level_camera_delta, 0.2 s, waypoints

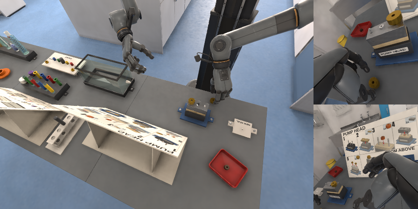R -81 449 488, 76 55 -34, -42 1 -91, 62, tips 17 7 124, 27 86 124, 6 86 124, -13 40 66. L 215 595 403, 1 100 0, -16 0 99, 25, tips 17 -18 123, 26 -75 125, 6 -44 75, -13 -40 66. Base. Camera 1420, -7 85 53, 100 8 0

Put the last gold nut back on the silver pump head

R500500500500500500501t500499500i500500500m500500500r500500500 L500522500500501500501t500500500i500500500m500500500r500500500 B500500500
